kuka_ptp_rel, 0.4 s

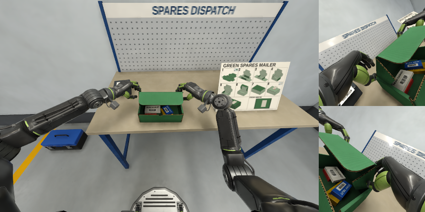R joints 27 15 -4 104 57 -59 -24, 578 -115 142, 45 48 -75, 61 45 65, 26, tips 14 26 124, 21 67 126, 5 67 125, -13 62 122, -27 64 109. L joints 63 56 -68 105 54 -18 27, 577 127 152, 43 -45 -78, -65 44 -61, 24, tips 14 -30 123, 21 -68 125, 4 -70 124, -13 -67 122, -27 -69 109. Torso joints 437. Base. Head 0 45. Camera 105 1 528, 70 0 -71, 0 -100 0

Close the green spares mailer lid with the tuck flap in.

R: PTP_REL {A1 0.02, A2 -0.03, A3 -0.02, A4 -0.02, A5 -0.05, A6 0.00, A7 0.00}
R: GRIP(24.7)
L: PTP_REL {A1 8.25, A2 -1.32, A3 3.76, A4 8.26, A5 -0.96, A6 -26.67, A7 9.51}
L: GRIP(50.5)
L: SET_thumb({thumb_x 1.0, thumb_y 12.2, thumb_z 1.2})
L: SET_index({index_x 0.0, index_y -9.2, index_z 0.0})
L: SET_middle({middle_x 0.0, middle_y -6.9, middle_z 1.0})
L: SET_ring({ring_x 0.4, ring_y -10.7, ring_z 0.0})
L: SET_little({little_x 0.0, little_y -10.8, little_z 0.2})
